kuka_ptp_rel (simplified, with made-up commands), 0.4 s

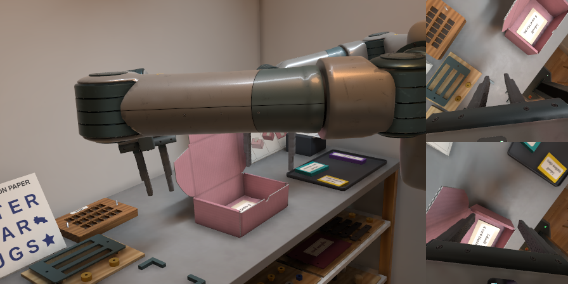R joints 84 35 -96 92 84 -81 125, 649 -191 118, 0 0 -100, -92 -39 0, 118. L joints 90 45 -96 94 97 -75 7, 649 234 182, 1 -21 -98, -66 -74 15, 40. Torso joints 821. Base. Camera -241 964 646, 66 -69 -30, -73 -69 -4

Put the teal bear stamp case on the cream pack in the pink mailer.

R: PTP_REL {A1 0.36, A2 6.77, A3 -0.58, A4 -2.49, A5 1.15, A6 1.09, A7 -25.53}
L: PTP_REL {A1 0.04, A2 -0.04, A3 0.01, A4 -0.06, A5 0.04, A6 -0.06, A7 -0.01}
